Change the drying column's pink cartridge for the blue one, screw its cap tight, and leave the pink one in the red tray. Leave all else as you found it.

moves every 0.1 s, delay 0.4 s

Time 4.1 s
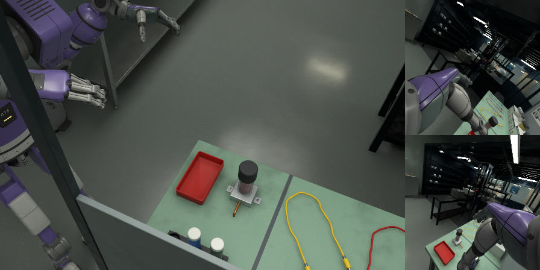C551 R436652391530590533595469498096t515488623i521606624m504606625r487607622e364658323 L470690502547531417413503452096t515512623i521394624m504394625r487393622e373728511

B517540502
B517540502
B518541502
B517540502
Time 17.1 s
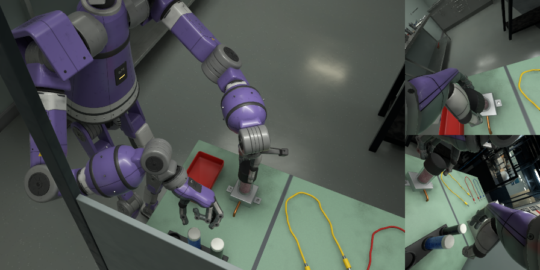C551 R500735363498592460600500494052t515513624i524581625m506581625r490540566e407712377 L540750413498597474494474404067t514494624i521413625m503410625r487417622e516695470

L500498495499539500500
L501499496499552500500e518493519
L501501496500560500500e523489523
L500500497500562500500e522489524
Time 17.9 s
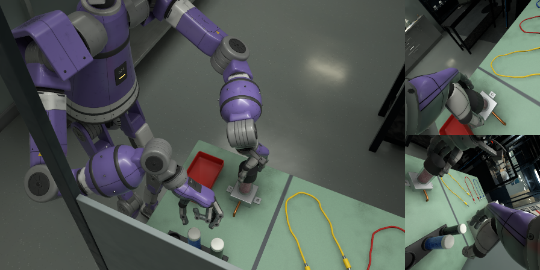C551 R500735363498592460600500494052t515513624i524581625m506581625r490540566e407712377 L539750411480597484424474441069t515495624i521411625m504411625r487410622e522692477

L496500499500561501500
L496500499499561501500
L496500500499561501500e508492515
L497500501499562501500e506491509
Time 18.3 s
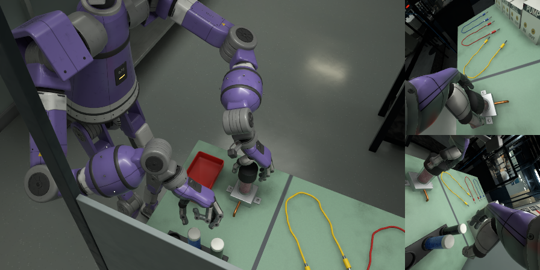C551 R500735363498592460600500494052t515513624i524581625m506581625r490540566e407712377 L538750411475597506406475521069t515495624i521411625m504411625r487410622e529690487

L498499502500561500500
L498499502500559500500
L498499502499558501500
L499500503500558501500
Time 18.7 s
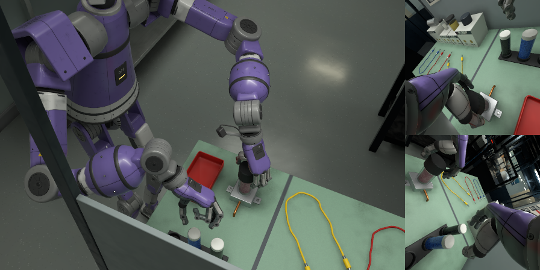C551 R500735363498592460600500494052t515513624i524581625m506581625r490540566e407712377 L536750411488596524456474586069t515495624i521411625m504411625r487410622e532688495

L500500504500560501500
L500500504500560500500
L501500504500561500500
L501500503500562500500e486491466
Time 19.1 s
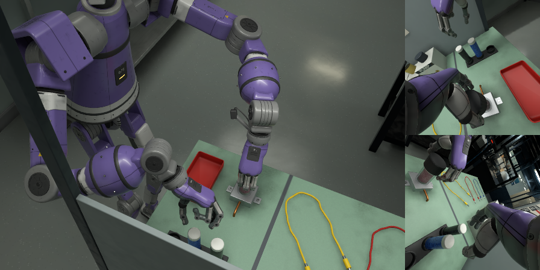C551 R500735363498592460600500494052t515513624i524581625m506581625r490540566e407712377 L536750413510597524535474590069t515495624i521411625m504411625r487410622e533686494

L502500502500562500500
L503500502500563499500
L504500502500563499500e483489471
L505500502501561499500t500499500i500501500r500501500e486489477
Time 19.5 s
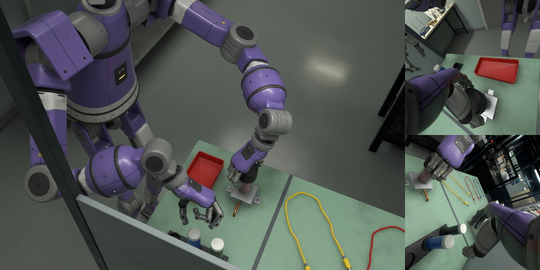C551 R500735363498592460600500494052t515513624i524581625m506581625r490540566e407712377 L537750414524597508591474532069t515495624i521411625m504411625r487410622e529686484

L505499501501553499500t500493500i500507500m500506500r500506500e491492485
L503501500501542499500t500488500i500512500m500512500r500512500e496497492
L503499499500526499500t500488500i500513500m500512500r500512500
L502500500500511499500t500498500i500502500m500501500r500504500
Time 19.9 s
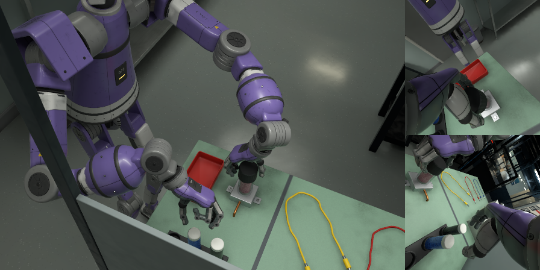C551 R500734363498592460600500494052t515513624i524581625m506581625r490540566e407712377 L538750414522597485582474449069t515495624i521411625m504411625r487410622e522682472

Lt501489499i500507500m500502499
L502500499t502476496i500514498m500506498
Lt503470493i499519497m500510498
L501499501500492500500i499520497
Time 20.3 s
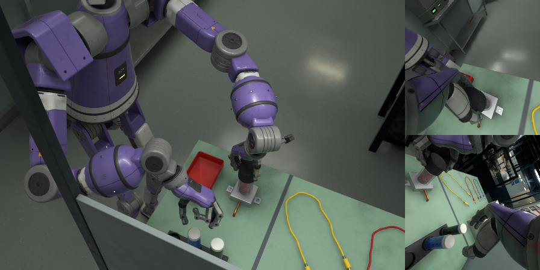C551 R500735363498592460600500494052t515513624i524581625m506581625r490540566e407712377 L538750414512597477546474415055t515487624i521417626m504417626r487422622e520680468

L500499503500481500500t502470493i499523497m501514498r500504500
L499499503500465499500
L498499502500450499500t503469492
L497499501499442500500e513504520
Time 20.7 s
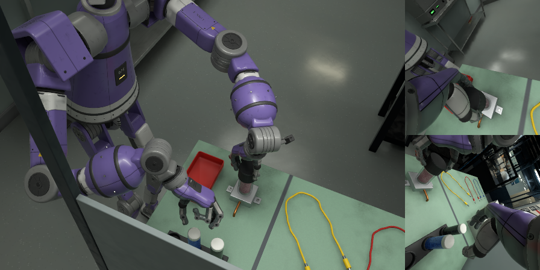C551 R500735363498592460600500494052t515513624i524581625m506581625r490540566e407712377 L539750413512597477546474415052t515484624i521417625m503416625r487421622e520680468

L496499500499439500500
L496499499500439500500
L497499498500438500500e519506534
L497499497500439499500
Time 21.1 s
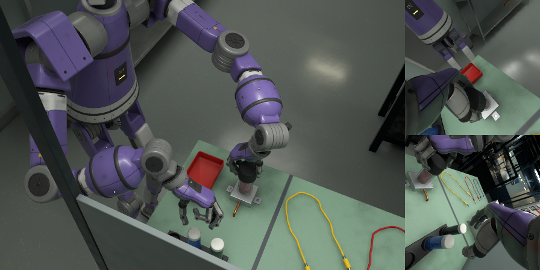C551 R500735362498592460600500494052t515513624i524581625m506581625r490540566e407712377 L538750414523597488584474452052t514485624i521418626m504417625r487424622e521682470

L498499497499438499500
L498499496499440500500e512499531
L499499496499440500500
L500499496500442499500t505468492m500512498
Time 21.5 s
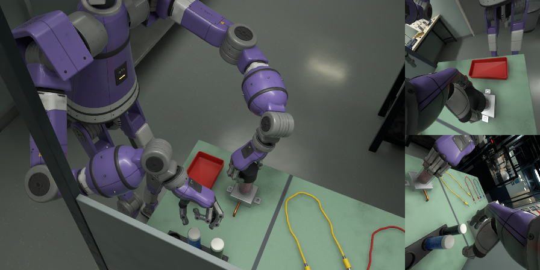C551 R500735363498592460600500494052t515513624i524581625m506581625r490540566e407712377 L537750414524597510591474533052t514485624i521418626m504417625r487424622e528684481

L500499496500441499500
L501499496500441500500
L502499496500442500500
L502499496500442500500e498500493
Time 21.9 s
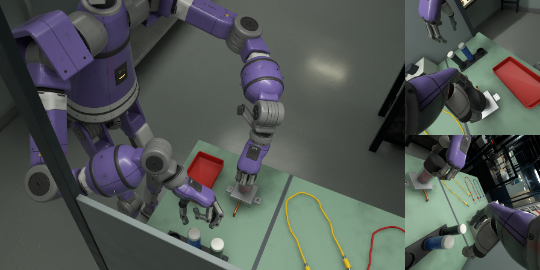C551 R500735363498592460600500494052t515513624i524581625m506581625r490540566e407712377 L537750414509597524535474590052t514485624i521418626m504417625r487424622e533684493

L503499496501440500500e496501487
L504499497501439500500e493503481
L504499498501438500500e490506478
L504498499501439500500e488507475
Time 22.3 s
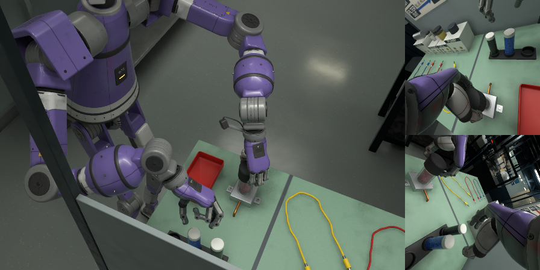C551 R500735363498592460600500494052t515513624i524581625m506581625r490540566e407712377 L537750413488597523457474587052t516486625i521419626m503418625r487424622e534684497

L504498500501440500500e487508474
L504498501501438500500e485507472
L504498501500438500500e483507473
L503498502500439500500e482506474
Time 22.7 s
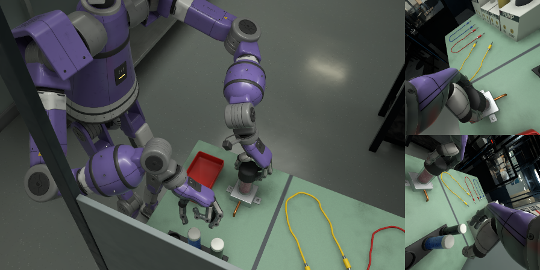C551 R500734363498592460600500494052t515513624i524581625m506581625r490540566e407712377 L538750412475597506406474524052t515486624i520419626m503418625r487424622e532686492

L502498503500439501500
L502499503500444501500t503479497i500512499m501507499
L501499502500454501500t501497500i500502500m500501500
L501499502500469500500t500501500i500499500m500499500r500499500
